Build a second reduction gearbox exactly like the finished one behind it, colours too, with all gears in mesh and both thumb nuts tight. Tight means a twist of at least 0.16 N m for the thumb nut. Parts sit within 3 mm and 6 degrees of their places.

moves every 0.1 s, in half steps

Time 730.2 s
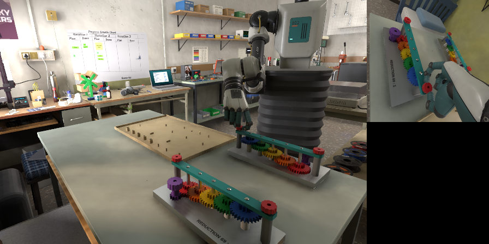C518 R546570429499600500497500400005t507533607i528561608m506544571r490541563l479540557e585544518

Rt508502498i494496497
Rt508502498i493496497
Rt509503498i494495497
Rt507503497i495494497
Rt506504497
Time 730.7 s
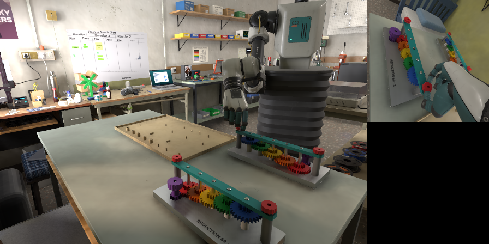C518 R546570430499600500497500400009t516531607i519565609m506544571r490541563l479540557e585544518

Rt503498499i498499499
Rt503497499i500503499
Rt502497500i500504500
Rt498498500i502503500
Rt492499500i507501500
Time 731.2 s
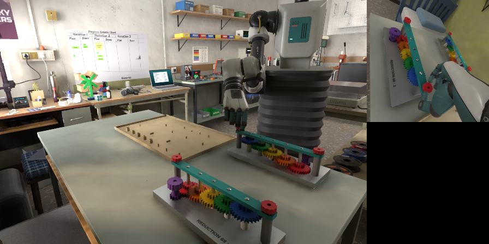C518 R546570429499600500497500400014t519527607i518568608m506544571r490541563l479540557e585544518

Rt487502500i512497500
Rt486503500i511495500
Rt492504500i506494500
Rt499506500i500494499
Rt504508499i496493498
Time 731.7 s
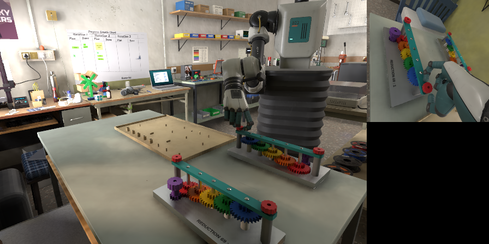C518 R546570429499600500497500400007t504531607i530562608m506544571r490541563l479540557e585544518

Rt505508499i496493498
Rt505504499i496495498
R503498501t506503498
Rt507503498i495496497
Rt507503498i494496497
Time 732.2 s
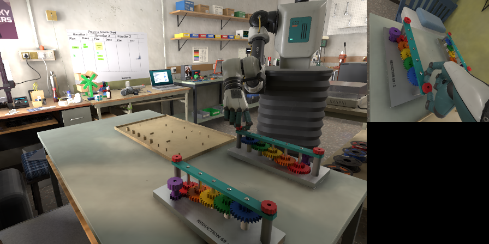C518 R546569429499600500497500400006t508532607i528561609m506544571r490541563l479540557e585544518

Rt508503497i494496497
Rt509503497i494495497
Rt508503497i495494497
Rt507504497
hold
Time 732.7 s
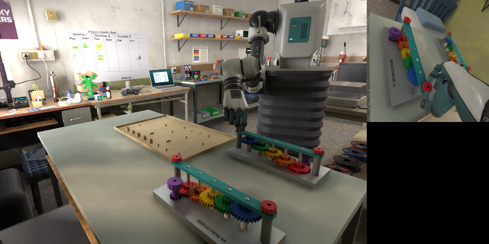C518 R546570430499600500497500400009t517530607i518565609m506544571r490541563l479540557e585544518

Rt502498499i499501499
Rt502496500i499504500
Rt500497500i500504500
Rt495498500i505502500
Rt488501500i510499500
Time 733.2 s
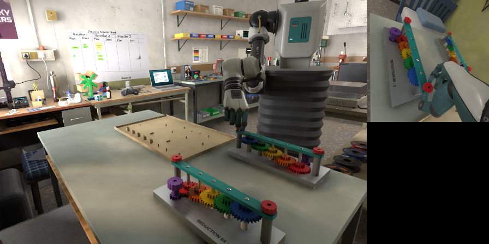C518 R546570429499600500497500400015t518526607i519568608m506544571r490541563l479540557e585544518

Rt486503500i513496500
Rt489504500i508495500
Rt496505499i502494499
Rt502507499i497492498
Rt505508499i496492498
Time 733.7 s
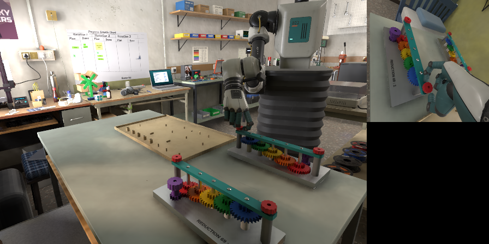C518 R546570429499600500497500400005t505532606i529561608m506544571r490541563l479540557e585544518

Rt506505499
Ri496496498
Rt506503499i495496498
Rt507503498i495497497
Rt508502498i494496497
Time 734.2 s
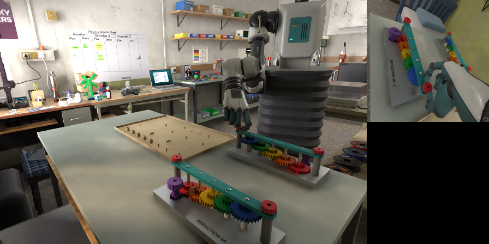C518 R546570429499600500497500400006t508533607i526562609m506544571r490541563l479540557e585544518

Rt509503498i494496497
Rt509503497i494495497
Rt508503497i496494497
hold
Rt503498499i499499499
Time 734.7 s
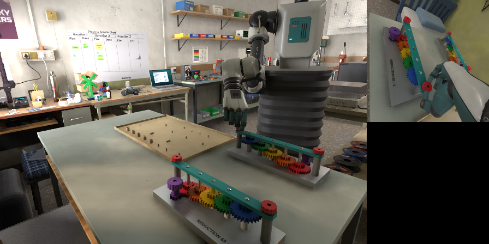C518 R546570430499600500497500400009t518530607i518565608m506544571r490541563l479540557e585544518

Rt502497500i499503500
Rt501496500i499504500
Rt497498500i502503500
Rt491500500i508500500
Rt486502500i512496500
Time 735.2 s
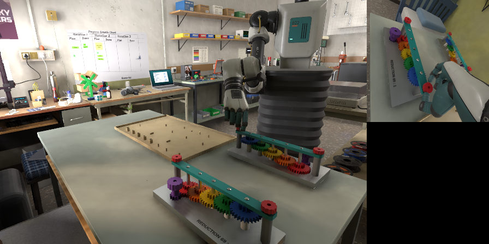C518 R546570429499600500497500400015t515526607i520569608m506544571r490541563l479540557e585544518

Rt487503500i511495500
Rt494504500i506494499
Rt501507499i500493498
Rt505508499i496492498
Rt506506499i496494498
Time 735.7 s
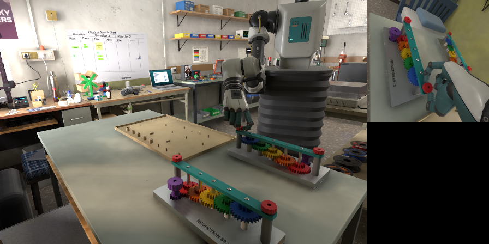C518 R546570429499600500497500400004t506533607i529560607m506544571r490541563l479540557e585544518

hold
Rt506503499i496496498
Rt507503498i495497498
Rt508503498i494497498
Rt508503497i493496497
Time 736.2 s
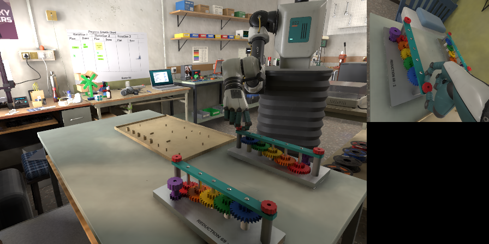C518 R546570430499600500497500400006t510532608i526563609m506544571r490541563l479540557e585544518

Rt508503497i494495497
Rt507503497i494494497
Rt506504497
Rt503498499i498499499
Rt502498499i500502499
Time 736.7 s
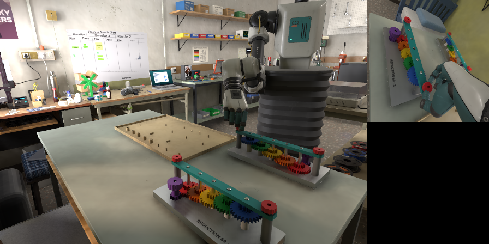C518 R546570429499600500497500400010t518529607i517564608m506544571r490541563l479540557e585544518

Rt502497500i500504500
Rt499498500i501503500
Rt493499500i506501500
Rt488501500i511498500
Rt486503500i512496500
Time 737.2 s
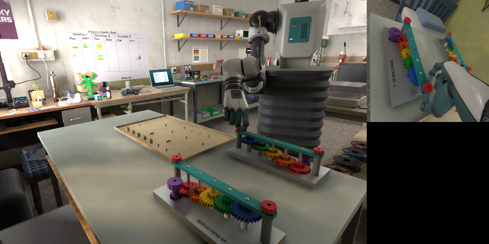C518 R546570429499600500497500400014t513527607i524567608m506544571r490541563l479540557e585544518

Rt491504500i507495500
Rt497506499i501494499
Rt503507499i497492498
Rt505508499i496492498
Rt505504499i496495498
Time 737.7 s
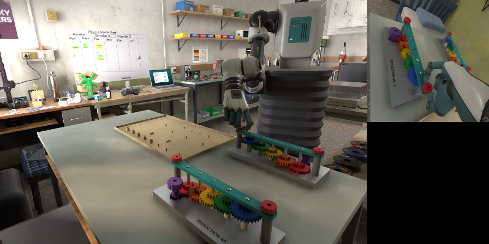C518 R546570429499600500497500400004t505533607i529560608m506544571r490541563l479540557e585544518

Rt506504499
Rt507503498i495496497
Rt508503498i495496497
Rt509503497i494496497
Rt509503497i494495497
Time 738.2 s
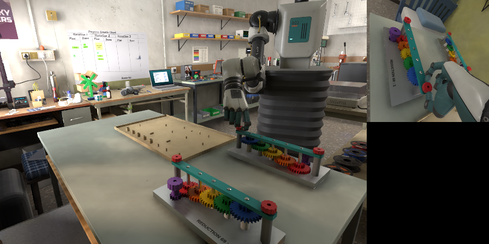C518 R546570430499600500497500400007t511532608i525564609m506544571r490541563l479540557e585544518

Rt508503497i494494497
Rt507504497
hold
Rt502498499i499500499
Rt502497500i499504500
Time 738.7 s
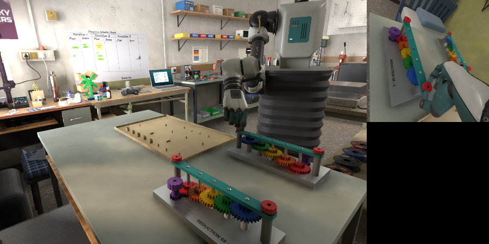C518 R546570429499600500497500400010t518529607i518564608m506544571r490541563l479540557e585544518

Rt501497500
Rt496498500i503503500
Rt489500500i509499500
Rt486502500i513496500
Rt489504500i510495500
